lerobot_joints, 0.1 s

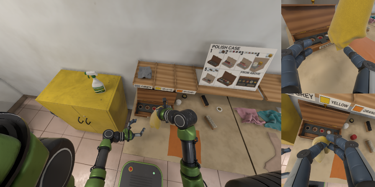R joints -17 -11 140 28 -90 85, 466 -82 1190, 69 -1 -72, 20 -96 21, 0, tips 0 -6 147, 12 4 147, -12 3 147. L joints 8 -24 97 78 -81 -4, 409 67 991, 77 -55 -31, -58 -82 0, 73, tips 0 46 145, 12 -44 147, -12 -44 146. Torso joints 814. Base. Camera 104 11 1811, 59 9 -80, 14 -99 0
{"right_j1.pos": -16.6, "right_j2.pos": -11.1, "right_j3.pos": 139.9, "right_j4.pos": 27.8, "right_j5.pos": -89.7, "right_j6.pos": 84.5, "right_grip.pos": 0, "right_thumb_x.pos": 0.0, "right_thumb_y.pos": -5.9, "right_thumb_z.pos": 146.6, "right_index_x.pos": 11.5, "right_index_y.pos": 4.3, "right_index_z.pos": 147.4, "right_middle_x.pos": -11.5, "right_middle_y.pos": 2.9, "right_middle_z.pos": 147.4, "left_j1.pos": 7.7, "left_j2.pos": -24.0, "left_j3.pos": 96.8, "left_j4.pos": 78.2, "left_j5.pos": -80.8, "left_j6.pos": -3.8, "left_grip.pos": 58, "left_thumb_x.pos": 0.0, "left_thumb_y.pos": 45.6, "left_thumb_z.pos": 145.2, "left_index_x.pos": 11.5, "left_index_y.pos": -44.1, "left_index_z.pos": 146.6, "left_middle_x.pos": -11.5, "left_middle_y.pos": -44.5, "left_middle_z.pos": 146.5, "t1.pos": 814.3, "forward.pos": 0.0, "left.pos": 0.0, "turn_left.pos": 0.0}

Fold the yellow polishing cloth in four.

{"right_j1.pos": -15.8, "right_j2.pos": -10.5, "right_j3.pos": 139.4, "right_j4.pos": 29.1, "right_j5.pos": -86.1, "right_j6.pos": 94.4, "right_grip.pos": 0, "right_thumb_x.pos": 0.0, "right_thumb_y.pos": 5.9, "right_thumb_z.pos": 141.2, "right_index_x.pos": 11.5, "right_index_y.pos": -4.3, "right_index_z.pos": 143.6, "right_middle_x.pos": -11.5, "right_middle_y.pos": -5.7, "right_middle_z.pos": 143.7, "left_j1.pos": 7.7, "left_j2.pos": -24.0, "left_j3.pos": 96.8, "left_j4.pos": 78.2, "left_j5.pos": -80.8, "left_j6.pos": -3.8, "left_grip.pos": 58, "left_thumb_x.pos": 0.0, "left_thumb_y.pos": 46.2, "left_thumb_z.pos": 145.2, "left_index_x.pos": 11.5, "left_index_y.pos": -44.2, "left_index_z.pos": 146.7, "left_middle_x.pos": -11.5, "left_middle_y.pos": -44.6, "left_middle_z.pos": 146.4, "t1.pos": 814.3, "forward.pos": 0.0, "left.pos": 0.1, "turn_left.pos": 0.0}
